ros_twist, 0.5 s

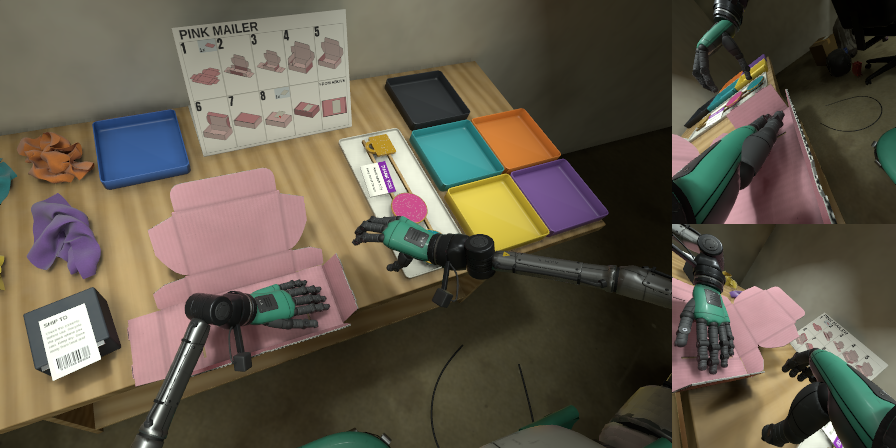R 495 -207 903, 29 24 -93, 71 60 37, 78, tips 15 0 124, 21 93 125, 4 93 125, -13 93 122, -28 95 107. L 441 5 787, -5 -14 -99, -11 99 -13, 26, tips 55 -104 74, 26 -143 97, 2 -146 110, -17 -144 98, -40 -122 86. Base. Camera 182 103 1654, 45 -29 -84, -35 -93 13

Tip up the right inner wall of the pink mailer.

right_twist: {linear: {x: 0.000, y: 0.000, z: 0.000}, angular: {x: 0.00, y: 0.00, z: 0.00}}
right_gripper: {position: 0.078}
right_thumb: {thumb_x: 0.000, thumb_y: 0.000, thumb_z: 0.000}
right_index: {index_x: 0.000, index_y: 0.000, index_z: 0.000}
right_middle: {middle_x: 0.000, middle_y: 0.000, middle_z: 0.000}
right_ring: {ring_x: 0.000, ring_y: 0.000, ring_z: 0.000}
right_little: {little_x: 0.000, little_y: 0.000, little_z: 0.000}
left_twist: {linear: {x: -0.025, y: -0.086, z: -0.002}, angular: {x: 0.00, y: 0.00, z: 0.00}}
left_gripper: {position: 0.028}
left_thumb: {thumb_x: 0.000, thumb_y: 0.000, thumb_z: 0.000}
left_index: {index_x: 0.000, index_y: 0.000, index_z: 0.000}
left_middle: {middle_x: 0.003, middle_y: -0.011, middle_z: -0.013}
left_ring: {ring_x: 0.000, ring_y: 0.000, ring_z: 0.000}
left_little: {little_x: 0.000, little_y: 0.000, little_z: 0.000}
cmd_vel: {linear: {x: 0.000, y: 0.000}, angular: {z: 0.000}}
